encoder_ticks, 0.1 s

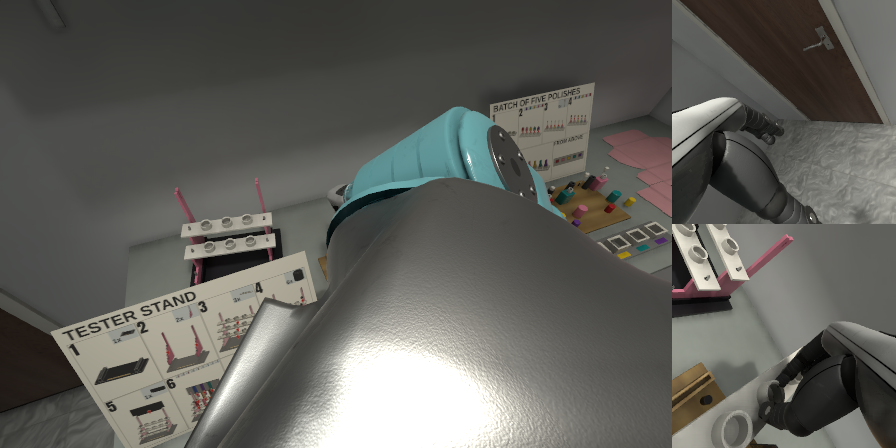R joints -46 21 39 132 13 -68 28, 174 -526 207, -14 -17 -98, 78 -63 0, 11, tips 17 29 124, 16 64 125, 7 45 63. L joints 75 43 -36 119 61 -115 51, 443 235 552, 0 0 -100, -100 0 0, 96, tips 15 12 123, 21 -106 124, 4 -106 125. Torso joints 496. Base. Head -71 50. Camera 47 -73 749, 21 -61 -76, -95 -32 0
1519,2290,2487,3547,2198,1272,2365,11,17,29,124,16,64,125,7,45,63,2898,2540,1644,3403,2745,737,2629,96,15,12,123,21,-106,124,4,-106,125,496,0,0,2048,1240,2612

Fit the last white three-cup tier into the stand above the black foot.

1518,2339,2460,3541,2243,1318,2313,0,18,45,119,18,49,120,7,45,63,2898,2540,1644,3403,2745,737,2629,96,15,12,123,21,-106,124,4,-106,125,496,0,0,2048,1240,2611
